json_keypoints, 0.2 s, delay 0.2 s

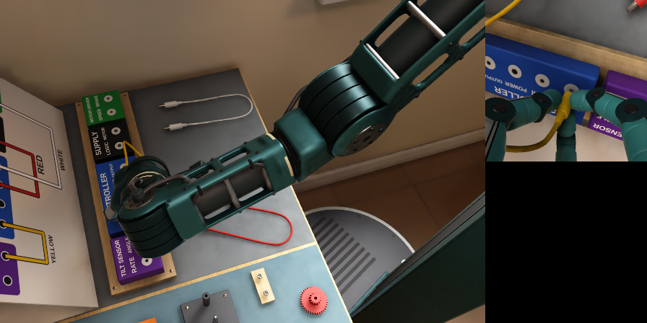R 323 432 69, 33 9 -94, -71 68 -18, 9, tips 0 -14 153, 11 6 151, -10 6 152. Base. Camera -5 544 757, 35 -39 -85, -68 -73 6
{"arm": {"points": [283.9, 420.6, 181.5, 333.2, 421.9, 71.2, 313.0, 441.5, 66.1], "thumb": [0.0, -13.6, 152.6], "index": [11.1, 6.4, 151.2], "middle": [-9.9, 5.7, 152.0]}, "base": [0.0, 0.0, 0.000]}

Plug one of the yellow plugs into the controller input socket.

{"arm": {"points": [287.4, 420.2, 176.0, 335.0, 419.7, 64.6, 311.2, 442.5, 59.4], "thumb": [0.0, 9.9, 138.3], "index": [-13.7, -8.1, 132.1], "middle": [17.4, -10.3, 130.1]}, "base": [0.2, 0.0, 0.000]}
